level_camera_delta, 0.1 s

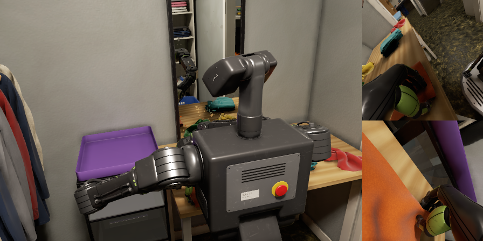R -26 761 1272, -3 91 40, -99 2 -12, 14, tips 16 37 121, 21 64 124, 4 68 124, -13 67 122, -27 69 110. L 21 763 917, 6 100 2, -97 6 -25, 30, tips 15 -25 124, 21 -69 125, 4 -71 125, -13 -69 122, -27 -72 109. Base. Camera 1580, -2 40 92, 100 6 0

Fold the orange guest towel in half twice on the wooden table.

R504501500500500500486t500505499i500496500m500496500r500496500l500496500 L502503500499500501494t500496500i500504500m500504500r500504500l500505500 B500500500
